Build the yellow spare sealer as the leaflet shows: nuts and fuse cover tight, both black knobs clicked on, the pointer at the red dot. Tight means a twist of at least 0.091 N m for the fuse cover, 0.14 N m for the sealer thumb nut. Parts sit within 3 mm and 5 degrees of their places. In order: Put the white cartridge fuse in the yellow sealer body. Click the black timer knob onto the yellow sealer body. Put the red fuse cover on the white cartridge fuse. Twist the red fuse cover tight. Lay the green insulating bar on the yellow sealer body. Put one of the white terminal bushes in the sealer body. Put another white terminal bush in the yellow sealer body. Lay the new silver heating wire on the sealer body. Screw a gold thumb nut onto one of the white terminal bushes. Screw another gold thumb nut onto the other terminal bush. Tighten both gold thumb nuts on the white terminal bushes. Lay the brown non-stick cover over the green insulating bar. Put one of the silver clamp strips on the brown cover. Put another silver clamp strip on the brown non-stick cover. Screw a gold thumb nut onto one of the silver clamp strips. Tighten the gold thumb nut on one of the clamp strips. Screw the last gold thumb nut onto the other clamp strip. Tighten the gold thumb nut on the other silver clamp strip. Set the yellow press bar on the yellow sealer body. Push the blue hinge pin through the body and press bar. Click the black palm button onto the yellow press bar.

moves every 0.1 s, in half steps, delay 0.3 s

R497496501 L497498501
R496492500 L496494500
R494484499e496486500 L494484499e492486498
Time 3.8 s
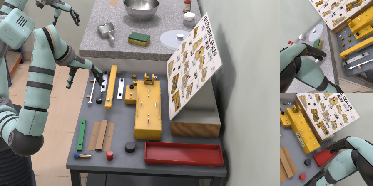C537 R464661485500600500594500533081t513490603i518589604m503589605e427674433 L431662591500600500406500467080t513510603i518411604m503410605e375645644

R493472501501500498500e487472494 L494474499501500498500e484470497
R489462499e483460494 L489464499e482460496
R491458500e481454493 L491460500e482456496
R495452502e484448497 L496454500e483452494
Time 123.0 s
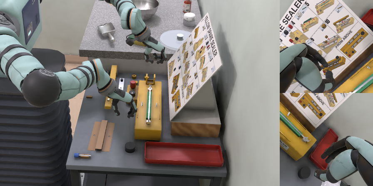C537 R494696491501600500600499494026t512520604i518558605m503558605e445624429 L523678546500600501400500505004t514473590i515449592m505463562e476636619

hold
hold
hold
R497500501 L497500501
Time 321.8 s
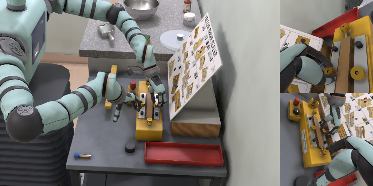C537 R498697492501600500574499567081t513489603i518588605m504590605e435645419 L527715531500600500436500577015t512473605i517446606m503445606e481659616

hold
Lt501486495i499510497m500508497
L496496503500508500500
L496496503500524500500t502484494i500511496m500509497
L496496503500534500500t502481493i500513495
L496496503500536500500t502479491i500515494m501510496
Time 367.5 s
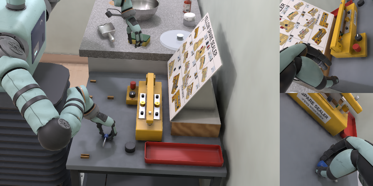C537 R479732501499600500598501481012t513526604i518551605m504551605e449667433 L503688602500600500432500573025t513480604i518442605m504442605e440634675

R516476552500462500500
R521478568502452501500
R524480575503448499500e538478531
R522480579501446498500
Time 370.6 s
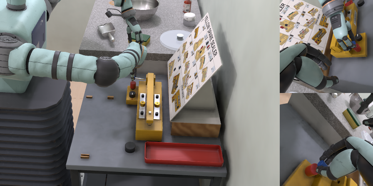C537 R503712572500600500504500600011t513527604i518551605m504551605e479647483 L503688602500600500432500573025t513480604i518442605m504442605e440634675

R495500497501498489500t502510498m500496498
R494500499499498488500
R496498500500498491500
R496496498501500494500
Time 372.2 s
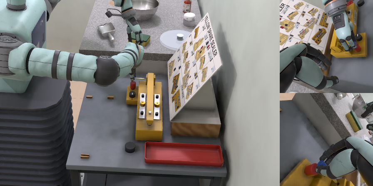C537 R502713572508600500499500600011t514527605i518551605m504551605e479647483 L503688602500600500432500573025t513480604i518442605m504442605e440634675

R510496498
R508496497
R508498497t500510497i499493498m500496499
R507498499t501508497i499494498m500497499
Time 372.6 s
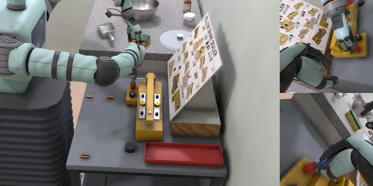C537 R504713572508600500499500600011t514527605i518551605m504551605e479647483 L503688602500600500432500573025t513480604i518442605m504442605e440634675

R507496499t501507497i499494498
R510496498t501508498m500497499
R510496498
R508496497t500509498i500494498
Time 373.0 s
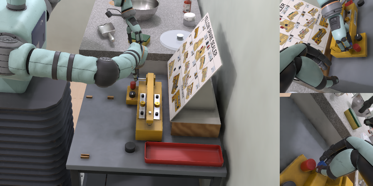C537 R506713572508600500499500600010t514528605i518550605m503550605e479648484 L503688602500600500432500573025t513480604i518442605m504442605e440634675

R508498497
R508498497
R508496497
R507496499
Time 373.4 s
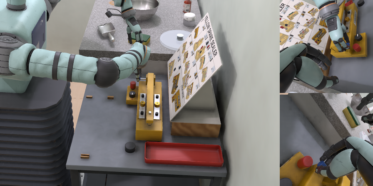C537 R508713572508600500499500600011t514527605i517550605m503550605e479649484 L503688602500600500432500573025t513480604i518442605m504442605e440634675

R507496499
R506496496
hold
hold
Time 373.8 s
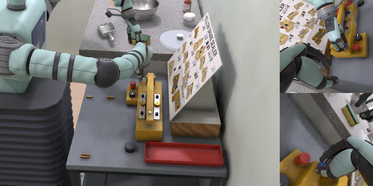C537 R511713572508600500499500600011t513527605i518550605m503550605e479650485 L503688602500600500432500573025t513480604i518442605m504442605e440634675

hold
Rt500505499i500497499m500499500
Rt501500500i500499500m500499500
Rt500499500i500501500m500501500
Rt500498500i500502500m500502500
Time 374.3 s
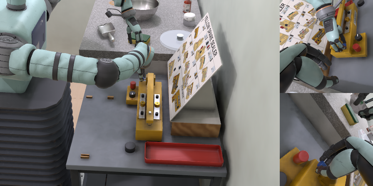C537 R512713572508600500499500600011t513527605i518550605m503550605e479650485 L503688602500600500432500573025t513480604i518442605m504442605e440634675

Rt500498500i500503500m500503500
Rt500497500i500503500m500503500
Rt500496500i500506500m500506500
hold
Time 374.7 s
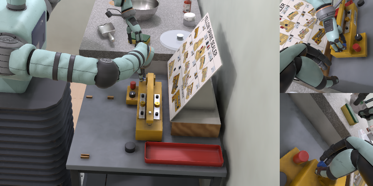C537 R512713572508600500499500600015t513524605i518552605m503552605e479650485 L503688602500600500432500573025t513480604i518442605m504442605e440634675

hold
hold
hold
hold
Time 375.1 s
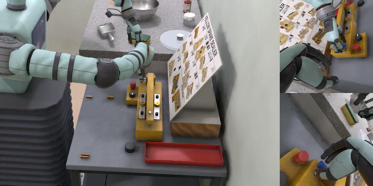C537 R512713572508600500499500600024t513521605i518558605m503558605e479650485 L503688602500600500432500573025t513480604i518442605m504442605e440634675

R494498499
R489498499
R485496499
R480496500
R481496507
R488496516
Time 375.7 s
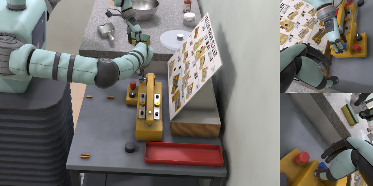C537 R511713572508600500499500600026t513520605i518558606m503558605e479650485 L503688602500600500432500573025t513480604i518442605m504442605e440634675

R498498519
R507498514
R512496508
R513496500
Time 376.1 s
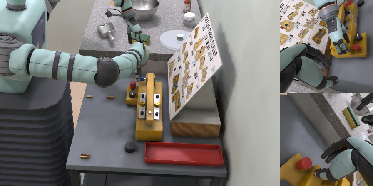C537 R508713574508600500499500600026t513520605i518558606m503558605e479649486 L503688602500600500432500573025t513480604i518442605m504442605e440634675

R508498497
R498496499
R492496498e501496503
Re499496502
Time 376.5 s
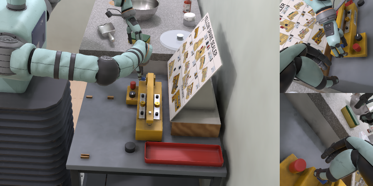C537 R511713576508600500499500600026t513520605i518558606m503558605e479651489 L503688603500600500432500573025t513480604i518442605m504442605e440634675

hold
hold
hold
R497482496
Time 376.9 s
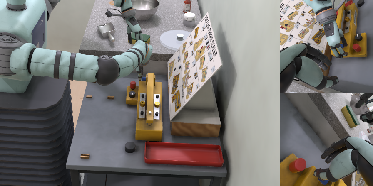C537 R510713576508600500499500600026t513520605i518558606m503558605e479650489 L503688602500600500432500573025t513480604i518442605m504442605e440634675

R497468492500502500500
R490474469500516500500
R481488442501530503500
R471498416501542503500
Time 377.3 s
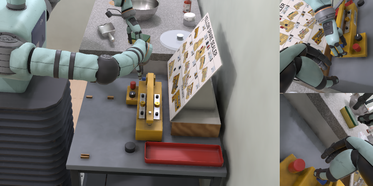C537 R510711576508600500499500600026t513520605i518558606m503558605e479649489 L503688602500600500432500573025t513480604i518442605m504442605e440634675

R465504400501552503500
R464506394502554505500
R466506393502554505500
R473506392500556504500
